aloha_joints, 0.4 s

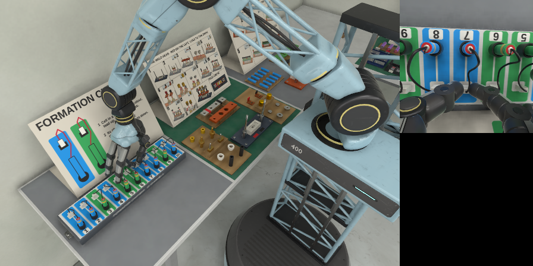R joints 50 49 -6 101 21 37 -78, 464 -501 61, 5 16 -98, 99 10 7, 6, tips 0 -16 175, 30 99 174, 0 13 178, -30 100 174. Torso joints 579. Base. Camera 779 184 915, -48 -52 -70, -74 67 1
[0.872, 0.861, -0.107, 1.767, 0.368, 0.654, -1.356, 0.04, 0.000, -0.016, 0.175, 0.030, 0.099, 0.174, 0.000, 0.013, 0.178, -0.030, 0.100, 0.174, 0.579, 0.000, 0.000, 0.000]

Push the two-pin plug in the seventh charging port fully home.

[0.870, 0.865, -0.106, 1.765, 0.368, 0.651, -1.354, 0.00, 0.000, 0.000, 0.168, 0.030, 0.095, 0.175, 0.000, -0.012, 0.165, -0.030, 0.098, 0.175, 0.579, 0.000, 0.000, 0.000]
